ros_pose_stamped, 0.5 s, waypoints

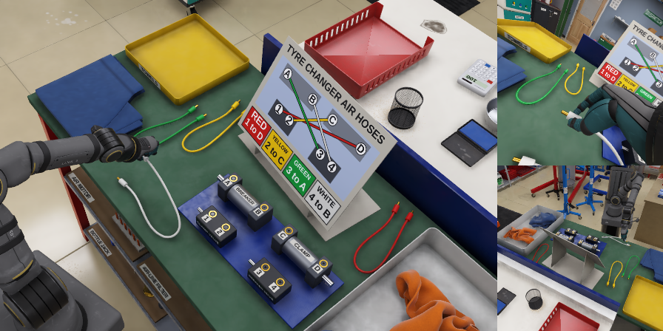R 511 123 105, 10 23 -97, 94 -35 1, 2, tips 14 28 104, 14 48 105, 5 38 53. Base. Camera -124 -611 1315, 51 33 -80, 58 -81 4
pose: {position: {x: 0.5111, y: 0.1227, z: 0.1051}, orientation: {x: -0.814, y: -0.567, z: -0.108, w: 0.068}}
gripper: {position: 0.0021}
thumb: {thumb_x: 0.0138, thumb_y: 0.0284, thumb_z: 0.1042}
index: {index_x: 0.0142, index_y: 0.0485, index_z: 0.1051}
middle: {middle_x: 0.0054, middle_y: 0.0378, middle_z: 0.0527}
base: {forward: 0.0000, left: 0.0000, turn_left: 0.000}

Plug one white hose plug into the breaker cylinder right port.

pose: {position: {x: 0.5241, y: 0.0954, z: 0.1278}, orientation: {x: -0.818, y: -0.573, z: 0.026, w: -0.033}}
gripper: {position: 0.0000}
thumb: {thumb_x: 0.0148, thumb_y: 0.0426, thumb_z: 0.0992}
index: {index_x: 0.0158, index_y: 0.0346, index_z: 0.0992}
middle: {middle_x: 0.0054, middle_y: 0.0378, middle_z: 0.0525}
